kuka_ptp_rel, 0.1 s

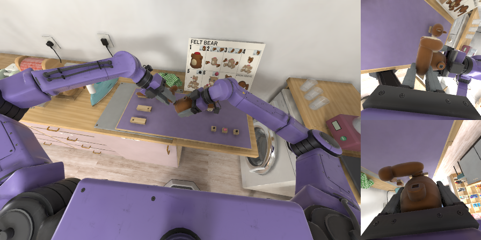R joints 65 38 111 105 80 66 127, 481 33 147, 0 77 -64, -100 0 0, 79. L joints 113 55 69 110 -32 -63 -122, 474 89 199, 0 -65 -76, 0 -76 65, 27. Torso joints 786. Base. Head 6 58. Camera 119 7 615, 53 5 -85, 10 -99 0

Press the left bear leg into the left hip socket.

R: GRIP(69.0)
L: PTP_REL {A1 -0.16, A2 -0.22, A3 -0.07, A4 -0.01, A5 -0.22, A6 0.36, A7 -0.05}
L: GRIP(0.3)
